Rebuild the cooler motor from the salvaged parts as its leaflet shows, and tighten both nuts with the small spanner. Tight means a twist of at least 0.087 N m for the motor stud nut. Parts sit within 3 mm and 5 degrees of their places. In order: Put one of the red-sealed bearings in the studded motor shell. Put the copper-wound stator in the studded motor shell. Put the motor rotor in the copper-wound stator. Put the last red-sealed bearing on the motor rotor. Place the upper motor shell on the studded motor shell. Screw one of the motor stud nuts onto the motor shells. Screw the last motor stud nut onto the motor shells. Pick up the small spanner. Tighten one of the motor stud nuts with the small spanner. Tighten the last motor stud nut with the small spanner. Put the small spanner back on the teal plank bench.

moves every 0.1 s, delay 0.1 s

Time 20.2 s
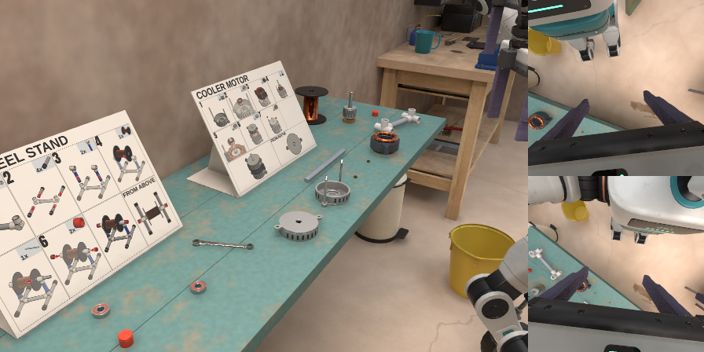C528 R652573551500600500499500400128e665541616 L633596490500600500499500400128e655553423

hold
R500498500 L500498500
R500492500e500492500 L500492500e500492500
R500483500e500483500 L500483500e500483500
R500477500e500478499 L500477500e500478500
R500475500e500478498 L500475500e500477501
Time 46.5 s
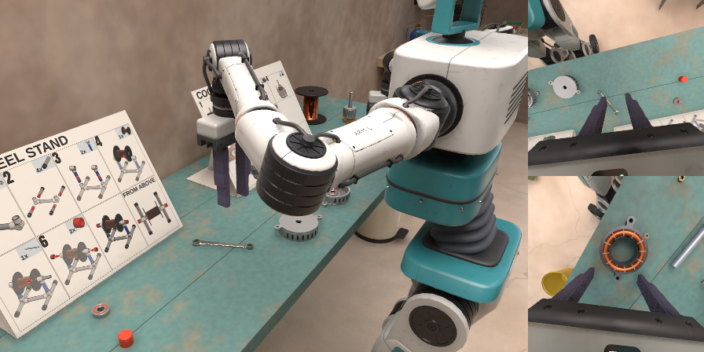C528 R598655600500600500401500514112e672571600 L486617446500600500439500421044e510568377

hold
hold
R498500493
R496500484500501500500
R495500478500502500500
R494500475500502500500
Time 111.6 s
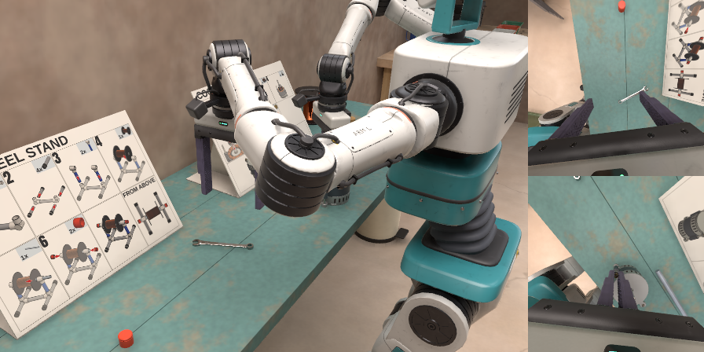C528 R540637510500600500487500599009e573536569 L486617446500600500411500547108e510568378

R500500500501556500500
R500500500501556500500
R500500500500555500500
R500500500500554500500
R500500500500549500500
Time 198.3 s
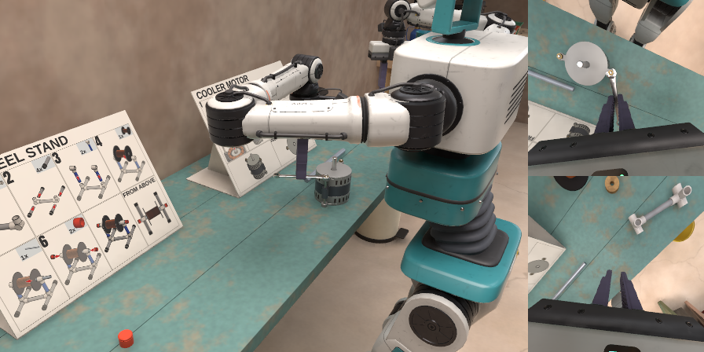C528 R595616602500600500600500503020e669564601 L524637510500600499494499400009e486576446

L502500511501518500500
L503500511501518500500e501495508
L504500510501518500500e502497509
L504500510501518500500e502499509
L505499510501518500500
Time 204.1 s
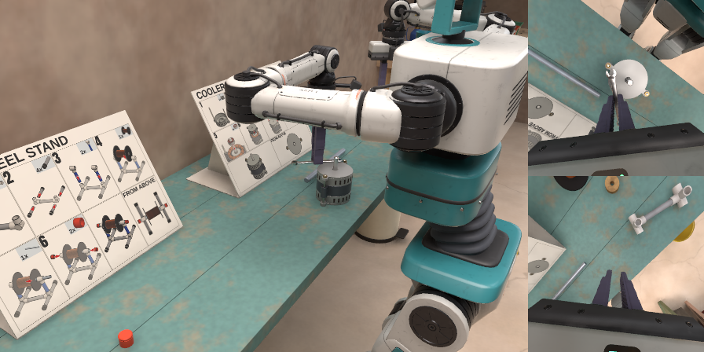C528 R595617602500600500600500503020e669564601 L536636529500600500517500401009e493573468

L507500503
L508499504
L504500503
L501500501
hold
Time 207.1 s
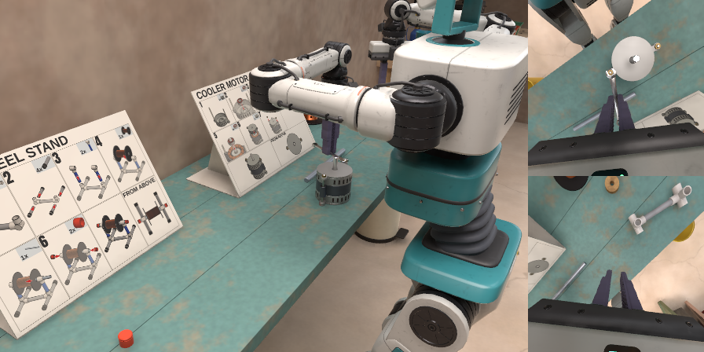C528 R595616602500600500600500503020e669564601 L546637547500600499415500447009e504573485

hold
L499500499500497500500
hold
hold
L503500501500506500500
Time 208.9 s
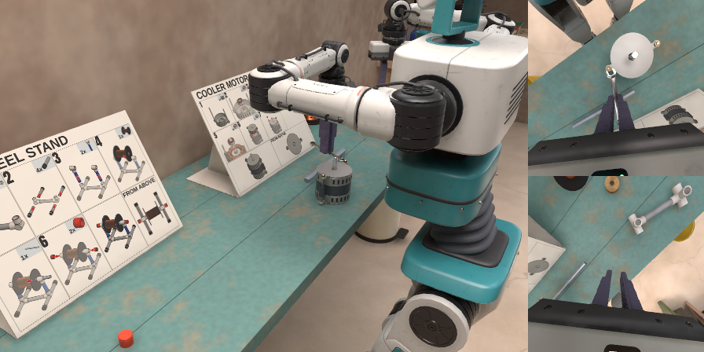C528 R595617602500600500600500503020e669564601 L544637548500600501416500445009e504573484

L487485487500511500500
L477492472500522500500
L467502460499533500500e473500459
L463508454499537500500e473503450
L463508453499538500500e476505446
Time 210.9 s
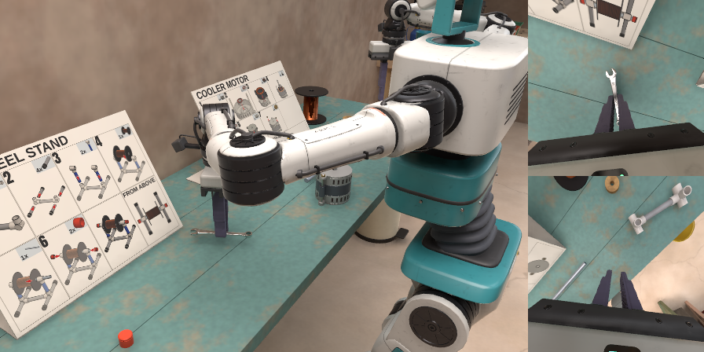C528 R595616602500600500600500503020e669564601 L477652467500600501514499599009e496576395

L501511501
L501505501
hold
L500500500
hold
L500500500500500499517
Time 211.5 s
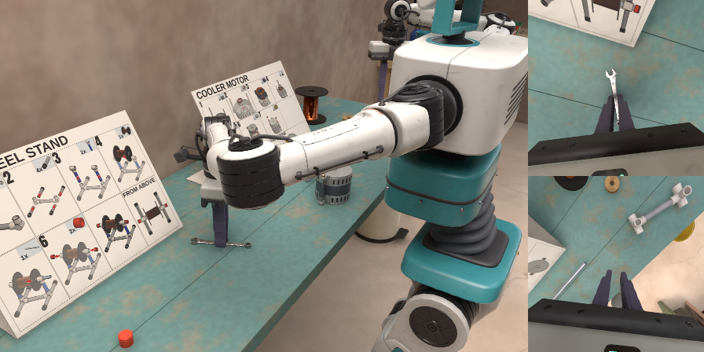C528 R595617602500600500600500503020e669564601 L477658467499600500515500599009e496577396

hold
hold
hold
hold
hold
L500488500
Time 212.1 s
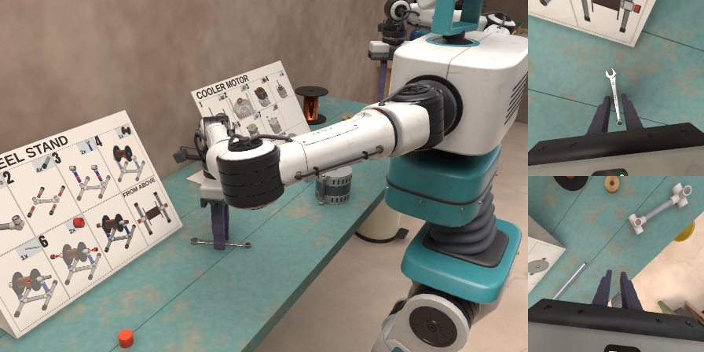C528 R595617602500600500600500503020e669564601 L477658467500600500515500599026e496578396

L499474499
L495464495
L490459491500499500500
L485454485500498500500
L482451482500498500500
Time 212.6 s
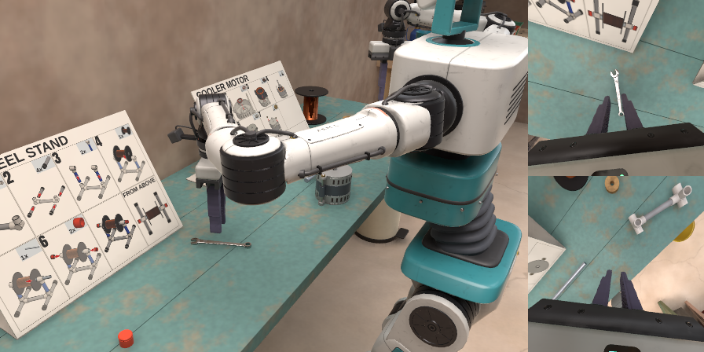C528 R595617602500600500600500503020e669564601 L475643465500600500514500599026e497574393

L481452481500498500500
L483457483499498500500
L487467486499498499500
L491477491
L495489496
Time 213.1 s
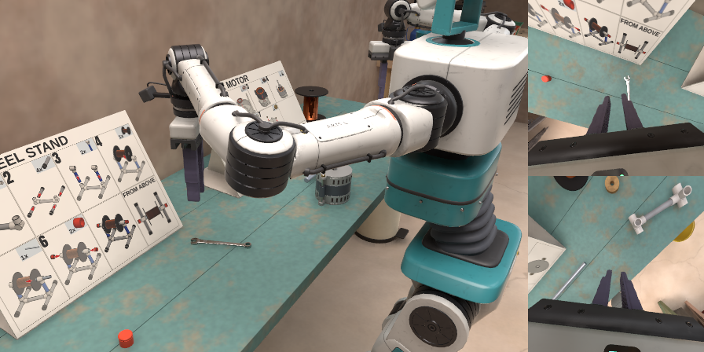C528 R595617602500600500600500503020e669564601 L466619456500600501511499599026e499569390

L498497499
hold
hold
hold
L500500500
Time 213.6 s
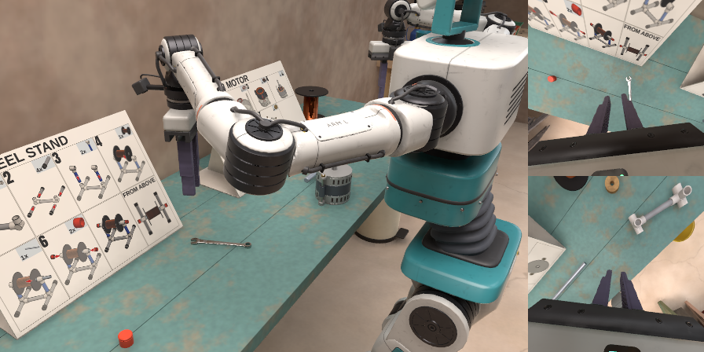C528 R595617602500600500600500503020e669564601 L465617455500600500510500599026e499568391

hold
hold
hold
hold
hold
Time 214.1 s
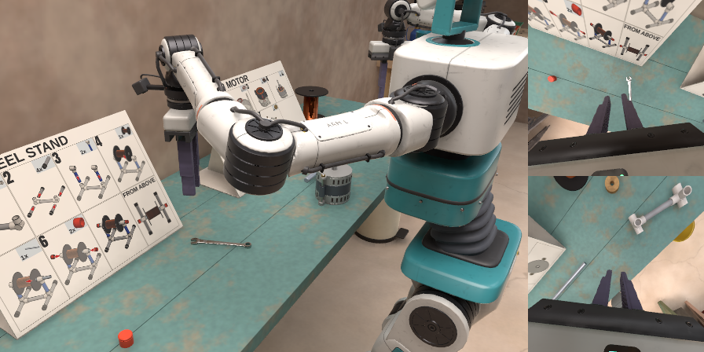C528 R595617602500600500600500503020e669564601 L465617455500600500510500599026e499568391

done
